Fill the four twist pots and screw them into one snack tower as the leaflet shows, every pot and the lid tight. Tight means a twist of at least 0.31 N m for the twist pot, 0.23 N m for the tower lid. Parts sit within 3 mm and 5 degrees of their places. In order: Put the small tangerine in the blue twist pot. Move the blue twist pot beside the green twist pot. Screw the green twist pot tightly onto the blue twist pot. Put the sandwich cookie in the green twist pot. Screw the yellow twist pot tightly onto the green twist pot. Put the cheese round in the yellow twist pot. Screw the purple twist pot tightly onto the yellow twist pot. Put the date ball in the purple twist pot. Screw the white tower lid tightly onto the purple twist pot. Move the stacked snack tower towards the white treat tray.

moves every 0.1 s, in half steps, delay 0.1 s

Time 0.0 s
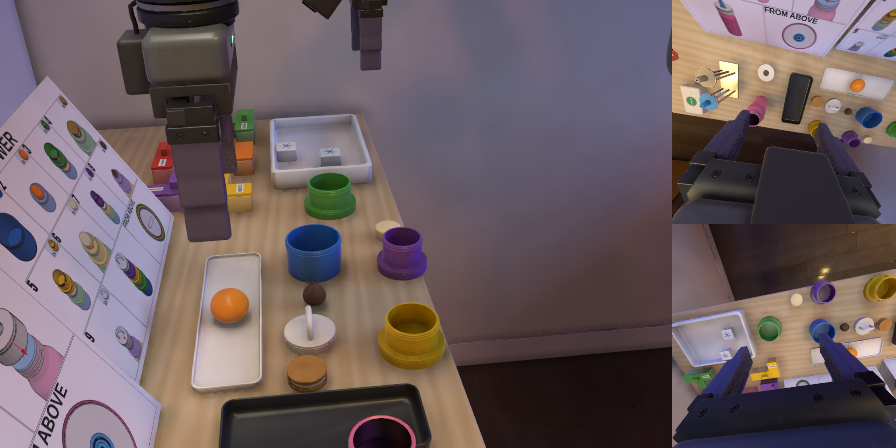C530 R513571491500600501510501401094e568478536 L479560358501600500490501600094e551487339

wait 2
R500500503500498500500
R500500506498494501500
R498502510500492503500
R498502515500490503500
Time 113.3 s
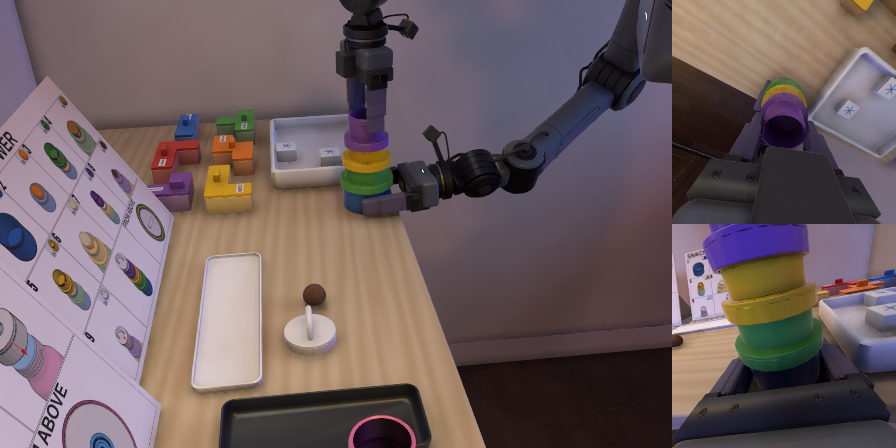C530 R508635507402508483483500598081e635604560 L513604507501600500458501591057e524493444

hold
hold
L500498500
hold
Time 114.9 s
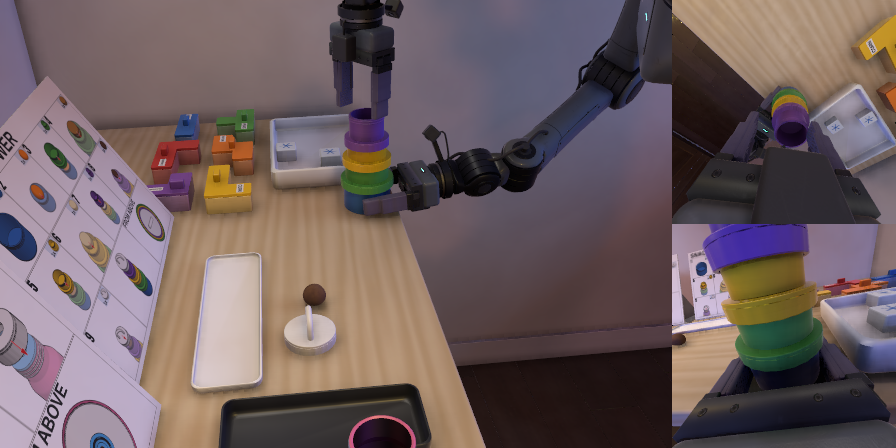C530 R509635507402508481481500598081e635604561 L511595497501600501431500572070e522487433

L481508442499464498500
L482512436500464500500
L482514434500464500500
L482514434500464500496
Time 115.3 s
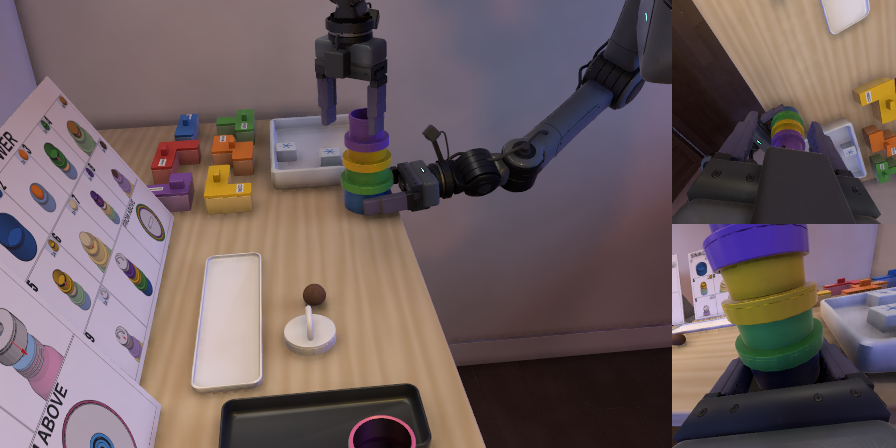C530 R509635507402508481481500598081e635604561 L506597481501600501412501547066e517489417

L483516435500466500496
L482520434500466500500e483528435
L481524432500466500500
L481526432500466500500
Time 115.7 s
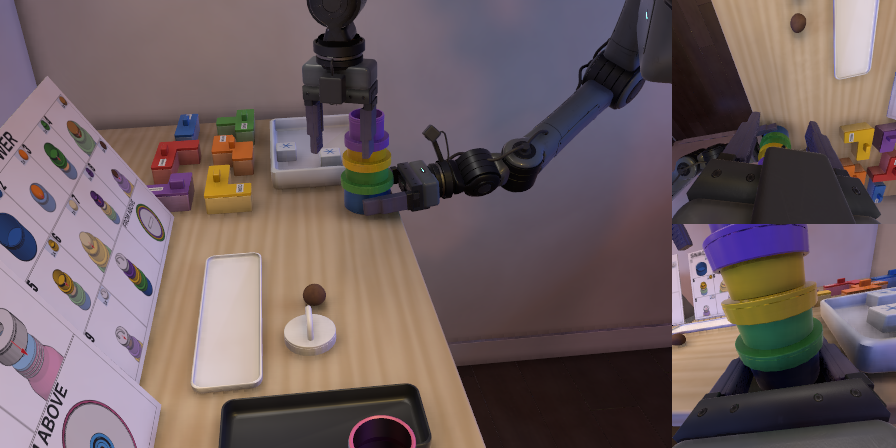C530 R509635507402508481481500598081e635604561 L503601468501600502403501525066e515492407

L480526438500468500496e493538440
L481526442499470498500e493544443
L482528446497470500496
L482530449498472501500
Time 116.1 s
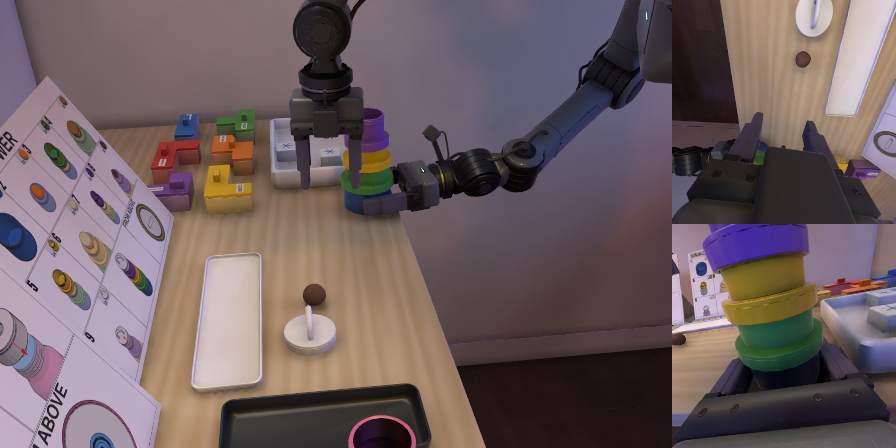C530 R509635507402508481481500598081e635604561 L499607455501600501400501501054e513500393

L486536454501474502500
L488540455500476500497e499546456
L488544455500478500500
L487548458500478500500
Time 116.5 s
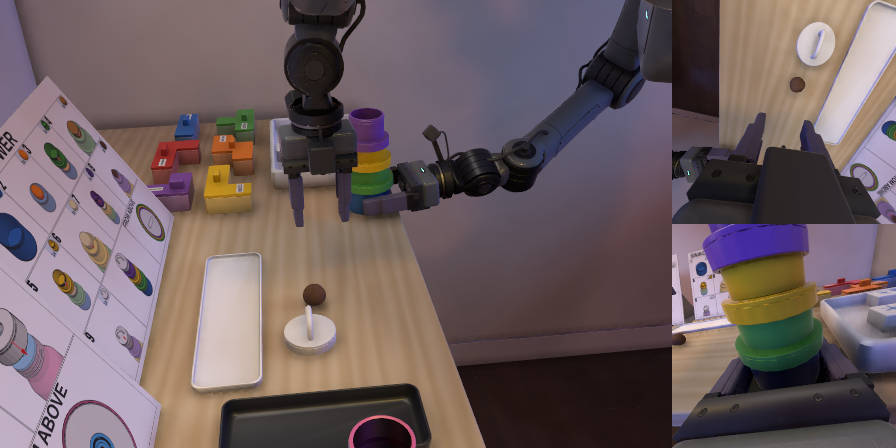C530 R509635507402508481481500598081e635603560 L496615444501600501402501481051e513508384

L488548462500480500500
L491544471500484500500e503536479
L493532480500488500500
L494518487500492500500e502524487
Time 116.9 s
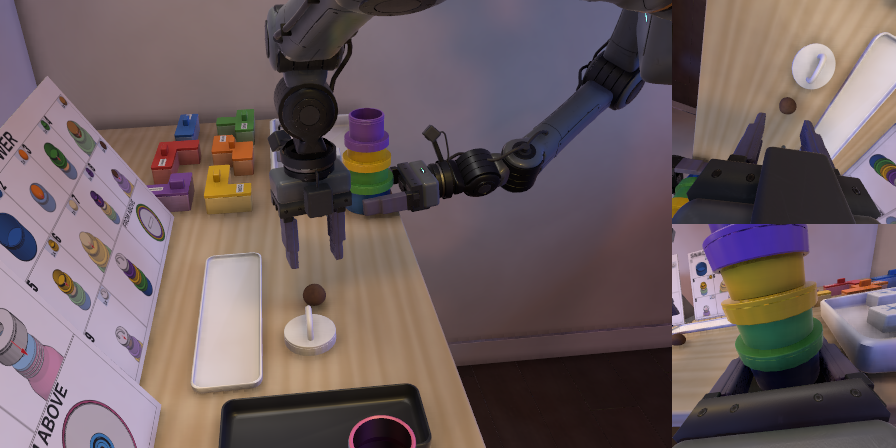C530 R509635507402508481481500598081e635604561 L494625437501600502406501467051e513516378

L495508494
hold
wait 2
L500506500500500500503
L500516500500500500497
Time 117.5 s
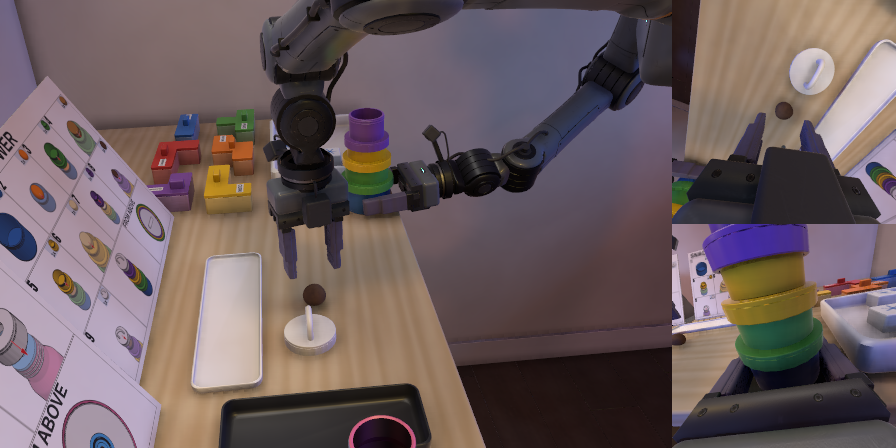C530 R509635507402508481481500598081e635604561 L493627436501600502406501465051e514519376

L500528500
L500534500500500500496
L502538499498500501506
L502538499
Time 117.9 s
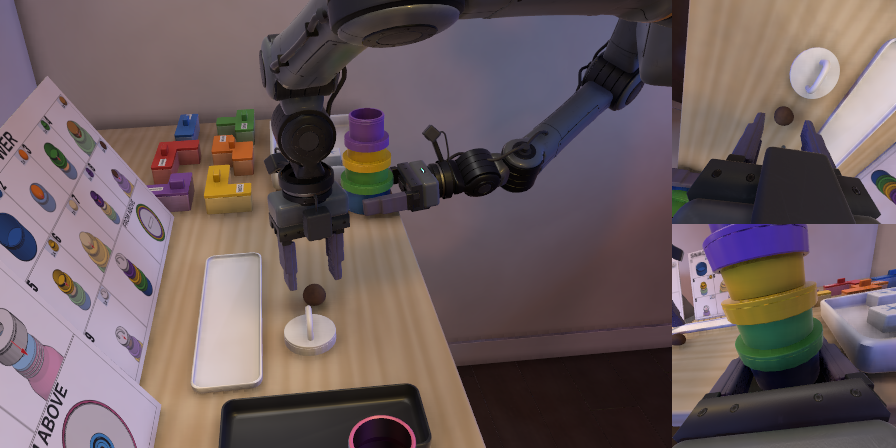C530 R509635507402508481481500598081e635604561 L493633436501600501406501465047e513522377

L502530499e499524498
Re499494498 L502518499
L500508500
L498502501501500502503
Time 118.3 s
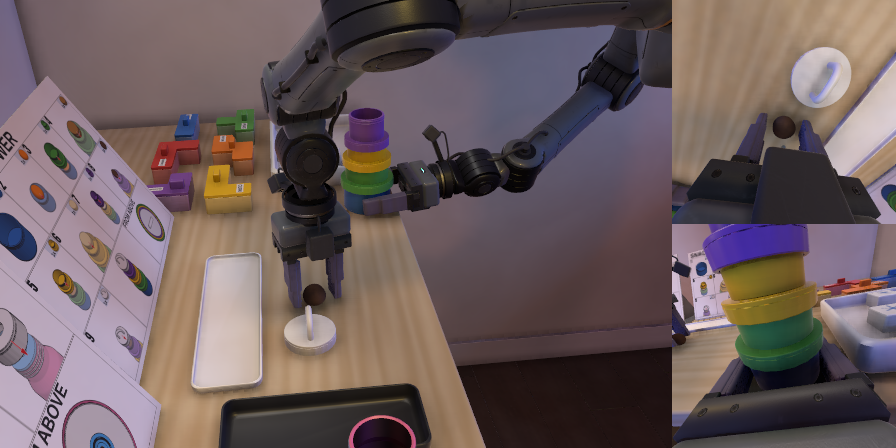C530 R509635507402509481481499598081e635603561 L493639435500600501406501465047e512526379

L500502500500500500503
L499498498500500500496
hold
L500500500
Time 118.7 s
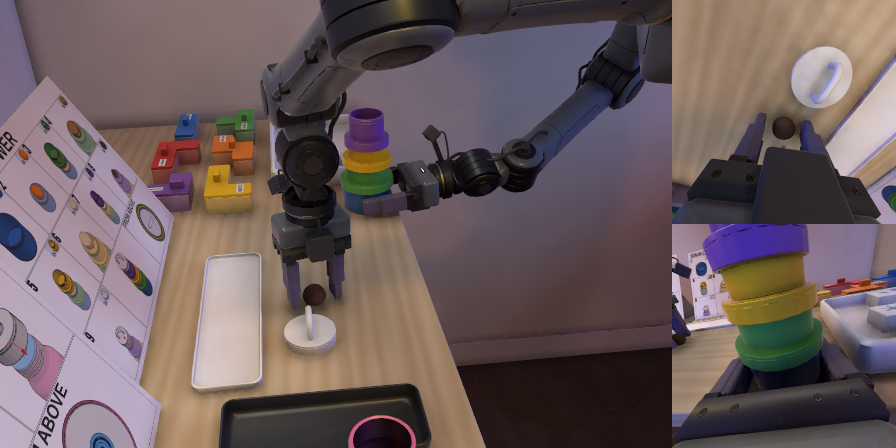C530 R509635507402508481481500598081e635604561 L493640435500600501406500465050e512526379

L501500502500500500506
hold
L500500500
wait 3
L500500497
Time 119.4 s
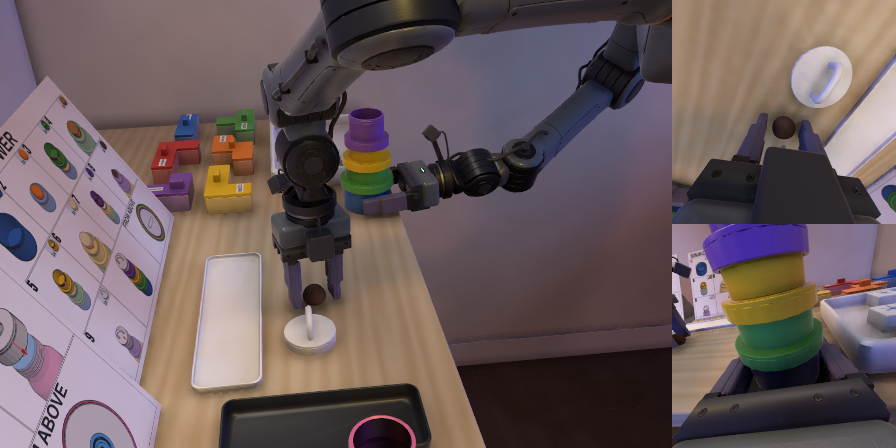C530 R509635507402508481481500598081e635604561 L493640436500600501406500465046e512526379

hold
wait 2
L498500501500500500497
hold
hold
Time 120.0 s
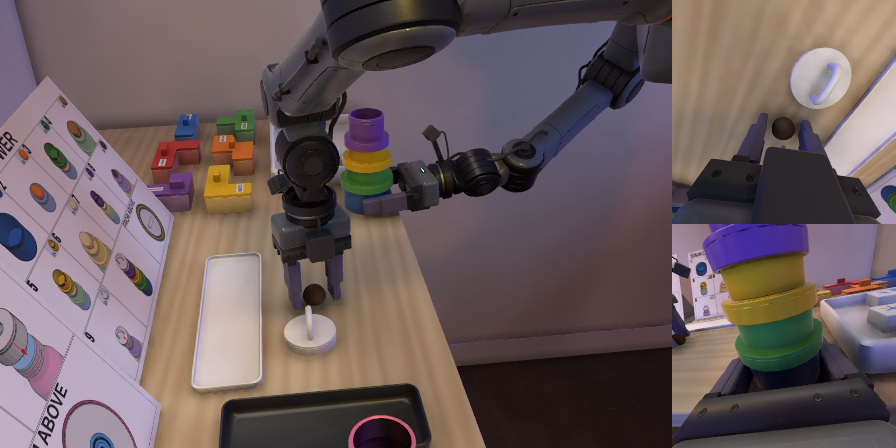C530 R509635507402508481481500598081e635604561 L493640435500600501406500465046e512526378

hold
hold
L502500499500500500497
hold
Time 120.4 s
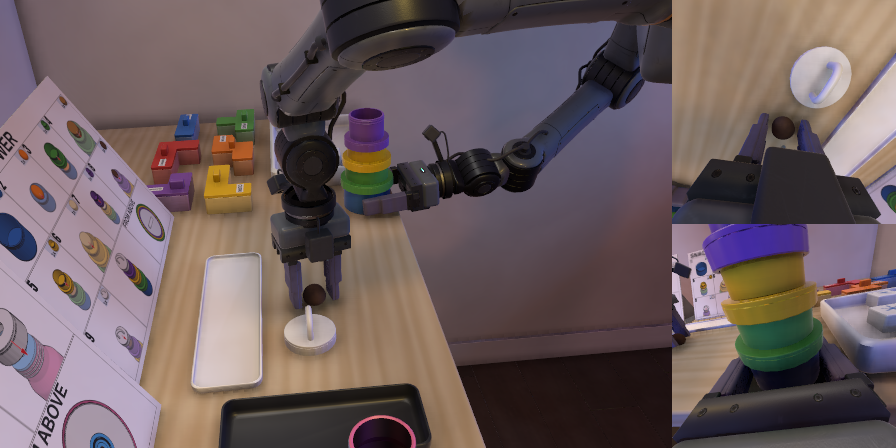C530 R509635507402508481481500598081e635604561 L493640435500600501406500465040e512526378

L500500500500500500497
hold
L500500500500500500497
L500500500
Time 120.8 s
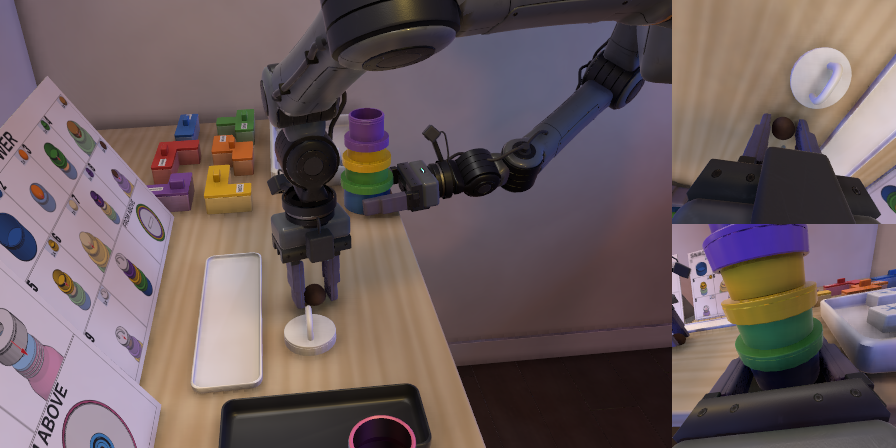C530 R509635507402508481481500598081e635604561 L493640435500600501406500465034e512526378

L500500500500500500497
hold
L500500500500500500497
hold
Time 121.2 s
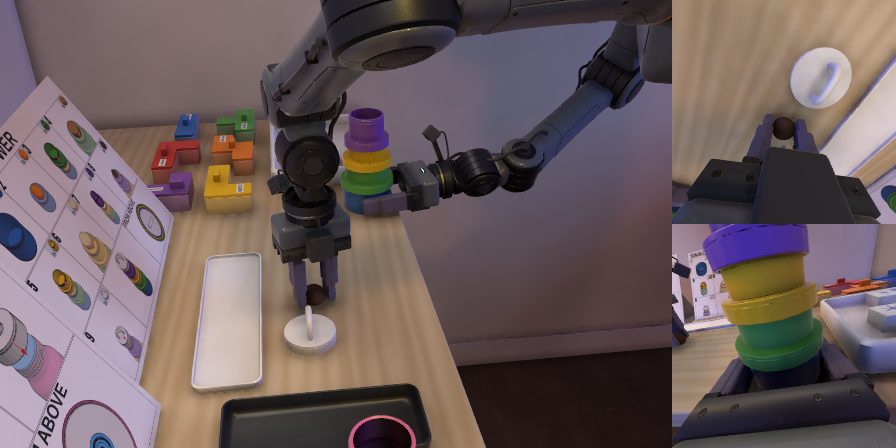C530 R509635507402508481481500598081e635604561 L493640435500600501406500465032e512526378

hold
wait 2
L498490501500498500500
L500480503
L501466504500496500500
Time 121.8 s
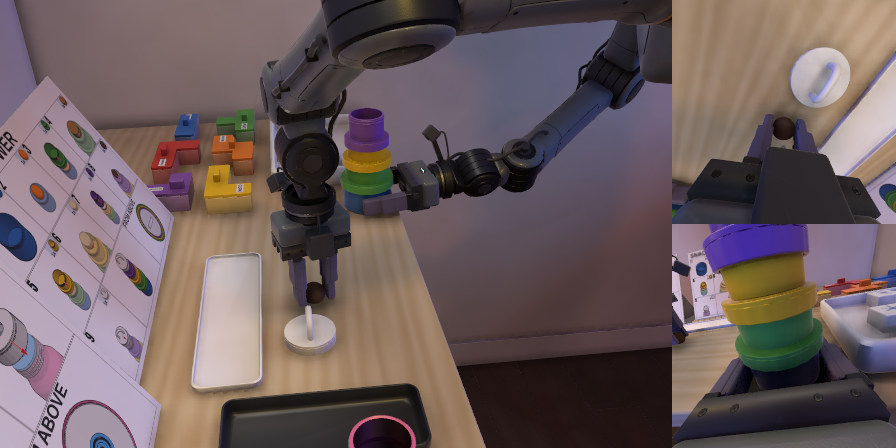C530 R509635507402508481481500598081e635604561 L493637436500600501407500464031e512525378

L504456505500492500500
L505446512500490500500
L504440520500486500500
L508434533500482500500
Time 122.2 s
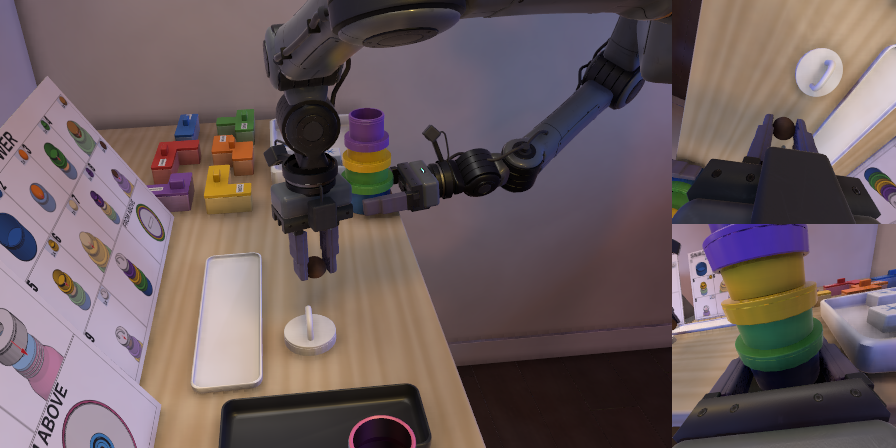C530 R509635507402508481481500598081e635604561 L494627438499600501409500458031e513522377

L512432545500480497500
L516430555499478498500
L520430562500474500500
L522436565500472500500e495450552
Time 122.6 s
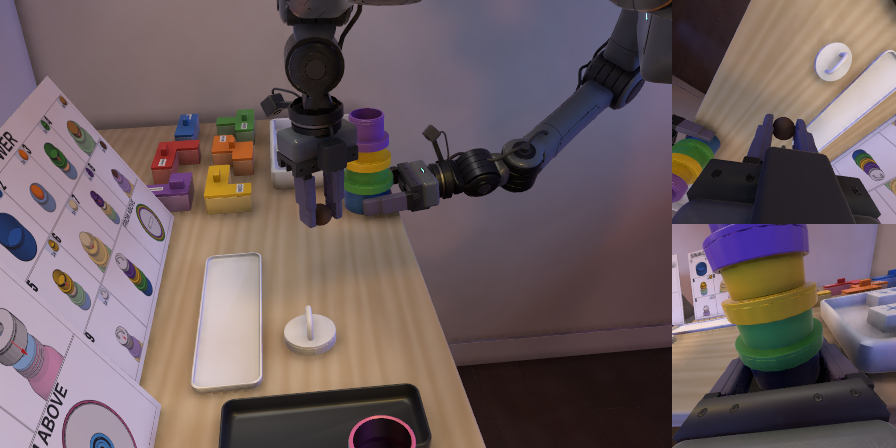C530 R509635507402508481481500598081e635604561 L497612448500600501418500443031e512515381

L520442565500472500500e497444558
L517448568500470500500e500446564
L519456571499468498500
L523462575500468500500e501472565
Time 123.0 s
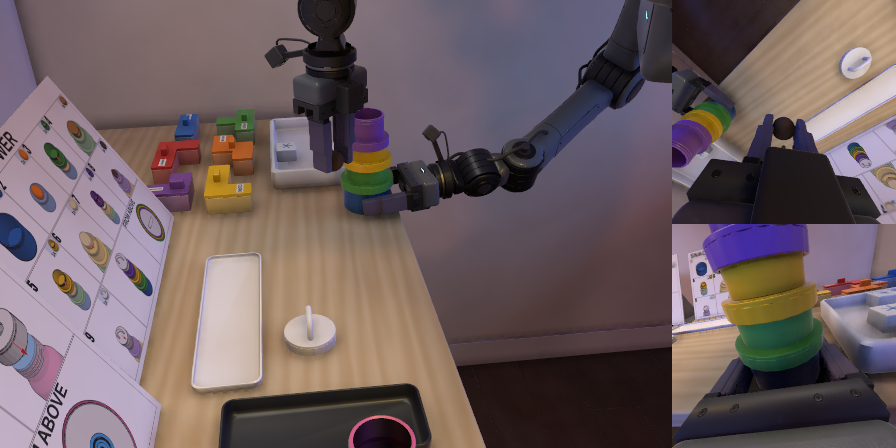C530 R509635507402508481481500598081e635603561 L501599464499600501433500426031e512504393

L526466576502466499500e508464567
L524468577502464499500
L524472577500464500500
L525484574500468500500e511490570
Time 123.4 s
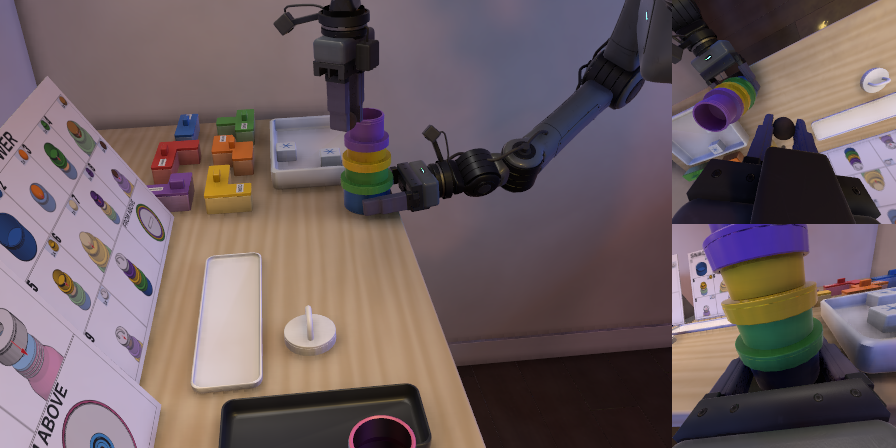C530 R509635507402508481481500598081e635604561 L507591483499600501458501409031e513498413

L522494571500470500500e516480571
L520500572500470500500
L518504572500472500500
L517512562500476500500
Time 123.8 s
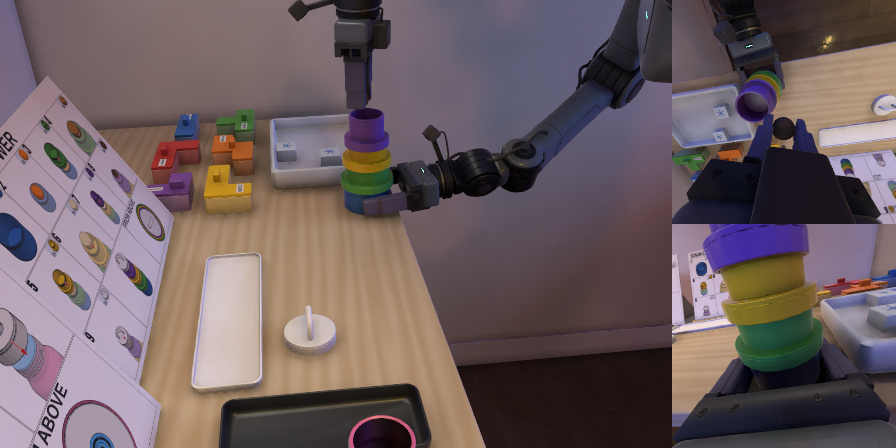C530 R509635507402508481481500598081e635603561 L511591497499600501477500403031e515496425

L514516549501478502500
L508520530501484502500
L503522516500488500500
L499522508500492500500
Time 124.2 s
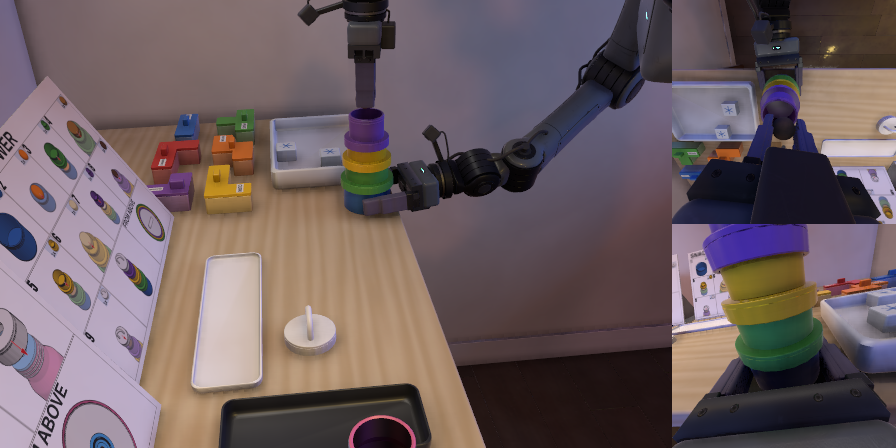C530 R509635507402508481481500598081e635603561 L513594507499600501492500400031e517500435

L500520506502496499500
L500514503502498499500
L500510500501498502500e503500503
L500506500
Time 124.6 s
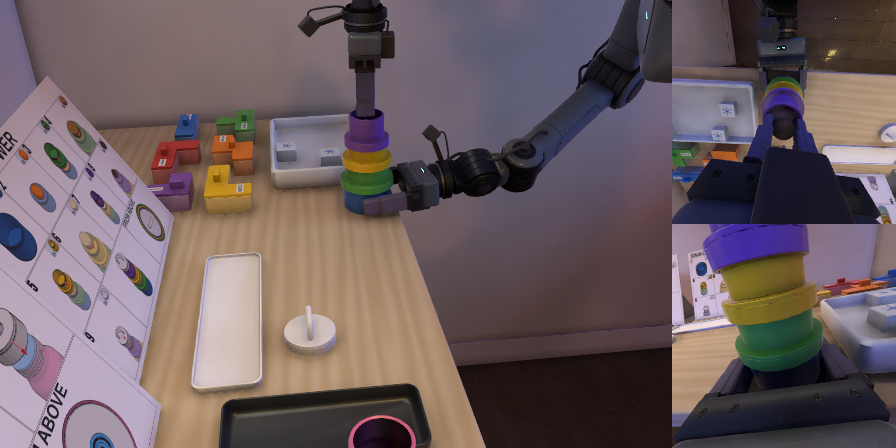C530 R509635507402508481481500598081e635604561 L513599508499600501496501400031e517503437

L500502500500500500500
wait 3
L500500500500500500513
hold
hold
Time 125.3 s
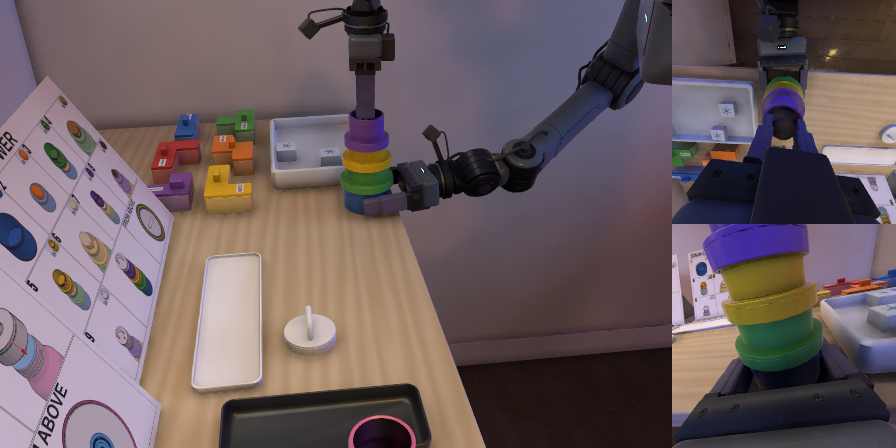C530 R509635507402508481481500598081e635604561 L513599508499600501496501400031e517503437

hold
hold
hold
hold
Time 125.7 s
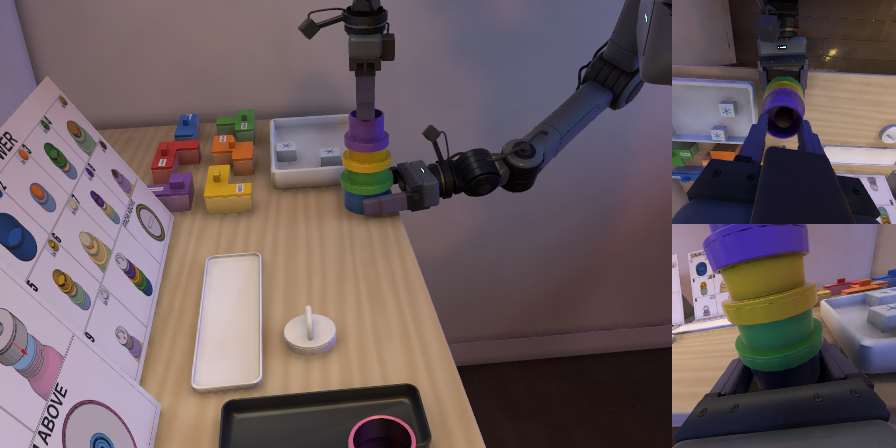C530 R509635507402508481481500598081e635604561 L513599508499600501496501400044e517503437

hold
L502494499
L499488496500496500505
L497482487500492500500
L496482477500488500511
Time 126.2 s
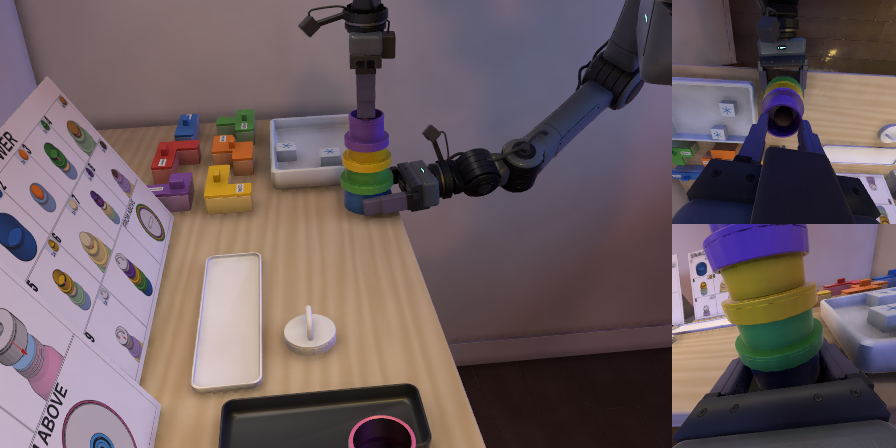C530 R509635507402508481481500598081e635604561 L513597507499600501498501400044e516501435

L491490460500482500500
L487500442499476498507
L480504425499472498500
L475506413500470500505
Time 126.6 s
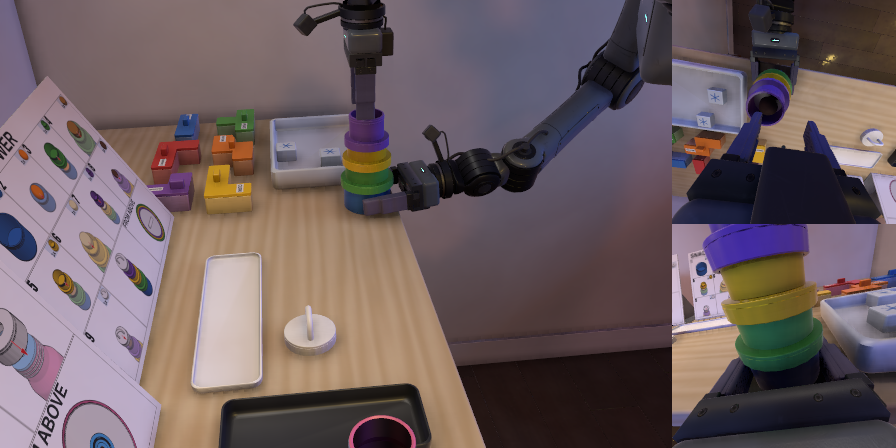C530 R509635507402508481481500598081e635604561 L510595497499600501514501401062e513502423

L476504412500470500500e493486419
L480502414500470500503e501474425
L479506415500470500500
L480516414499470498503
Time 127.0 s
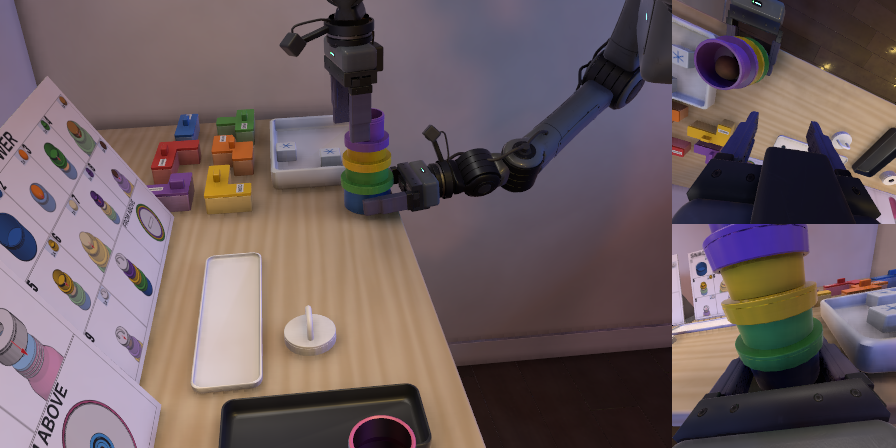C530 R509635507402508481481500598081e635603561 L506596480498600501534501406070e512499409

L481522411499470498500
L481524411500470500504e508514421
L480528414498470501500
L480532416498470501503
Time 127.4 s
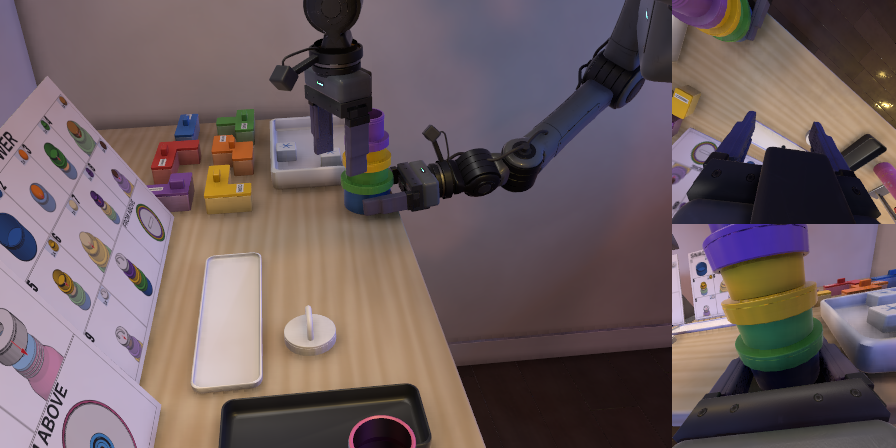C530 R509635507402508481481500598081e635603561 L501601460499600500555501416077e513502391

L480536422500470500500
L481538426500472500503
L482538431500474500500
L486536435500478500500e516520454
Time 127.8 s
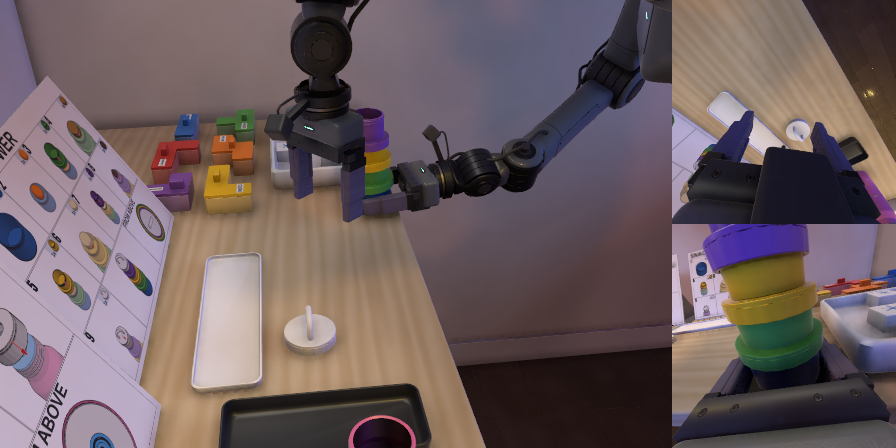C530 R509635507402508481481500598081e635603561 L497608442499600500573501431083e516508376

L489538441500480500500
L487538448500480500500
L488538452498482501500
L488540455498484501504
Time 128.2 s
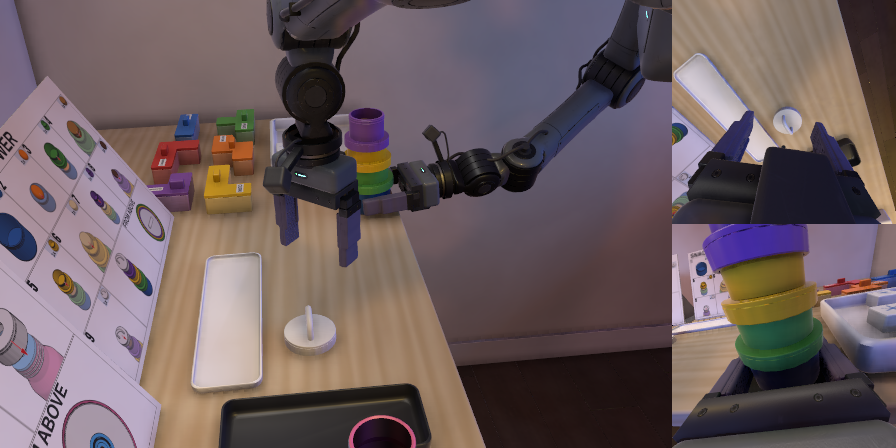C530 R509635507402508481481500598081e635603560 L494617428499600500583501444083e519513366

L490542461500486500500e512536474
L492542467500488500500
L496532477500492500500
L495520485500496500504e503518492
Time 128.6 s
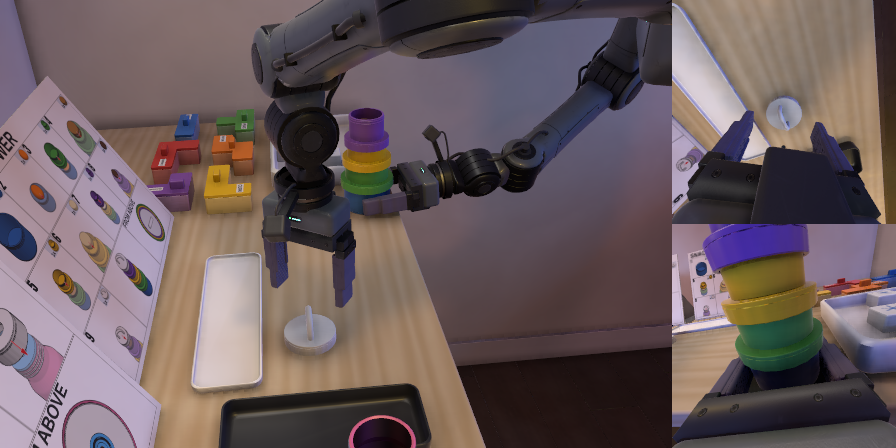C530 R509635507402508481481500598081e635604561 L491626419499600499589500454083e521520361

L496510493500498500497
hold
hold
hold
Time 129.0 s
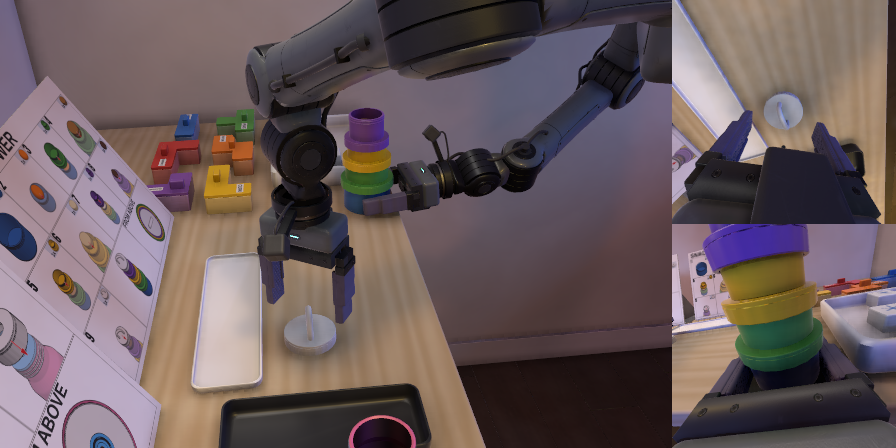C530 R509635507402508481481500598081e635604561 L491629417499600499590500456084e522523360

L500500500
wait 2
L500508500
L498518501500500500503
L498528501
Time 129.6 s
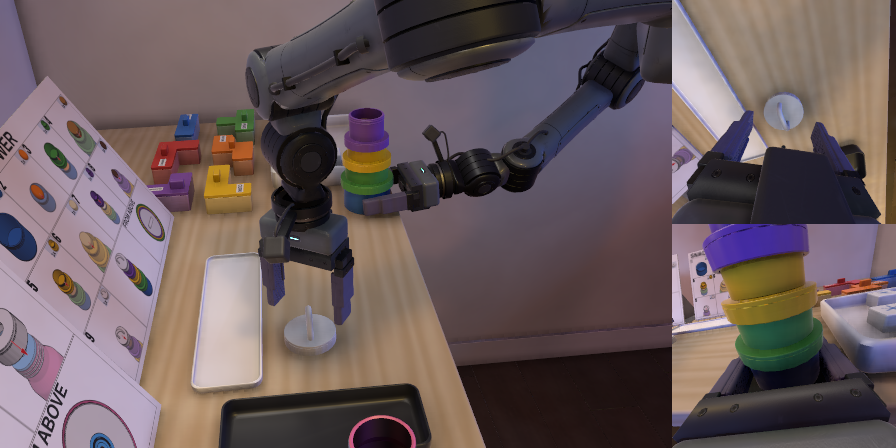C530 R509635507402508481481500598081e635604561 L490631418499600499590501456084e521524361

L500536500500500500497
L500534500
L500526497
L500522497500500500497
